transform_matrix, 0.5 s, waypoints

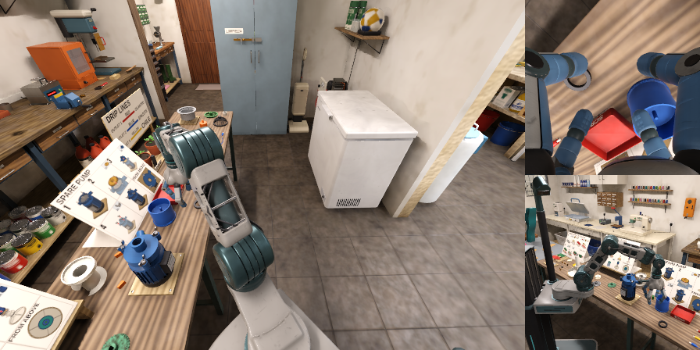R 654 -82 159, -1 1 -100, 64 77 0, 74, tips 0 -46 158, 46 0 158, 0 46 158, -46 0 158. Base. Head -44 40. Camera 2 105 776, 55 -53 -65, -69 -72 0
matrix: -0.771 0.636 -0.012 0.654 0.636 0.771 0.007 -0.082 0.014 -0.002 -1.000 0.159; gripper: 0.074; thumb: 0.000 -0.046 0.158; index: 0.046 0.000 0.158; middle: 0.000 0.046 0.158; ring: -0.046 0.000 0.158
base: 0.000 0.000 0.000
head: -0.761 0.703

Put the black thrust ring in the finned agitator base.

matrix: -0.645 0.764 -0.005 0.717 0.764 0.645 0.000 -0.145 0.003 -0.004 -1.000 0.074; gripper: 0.073; thumb: 0.000 -0.047 0.158
